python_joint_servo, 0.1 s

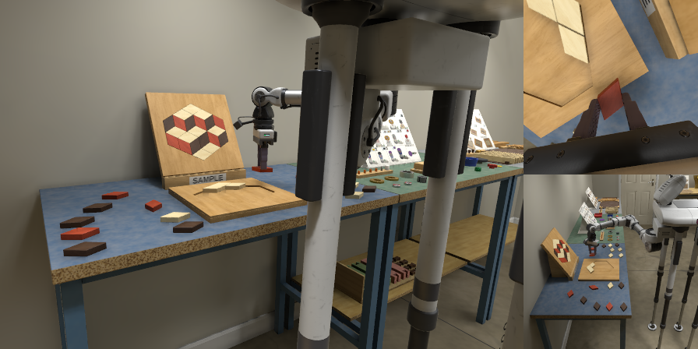R joints 68 102 -88 102 -78 89 -35, 722 -141 83, 1 0 -100, 93 -36 1, 37. Torso joints 627. Base. Camera -232 492 300, 81 -54 -21, -55 -84 2
arm.servo_j([1.193, 1.782, -1.538, 1.786, -1.365, 1.554, -0.608])
arm.gripper.move(0.037)
torso.move(0.627)
base.move(0.000, 0.000, 0.000)

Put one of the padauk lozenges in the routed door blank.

arm.servo_j([1.153, 1.797, -1.531, 1.882, -1.343, 1.533, -0.413])
arm.gripper.move(0.027)
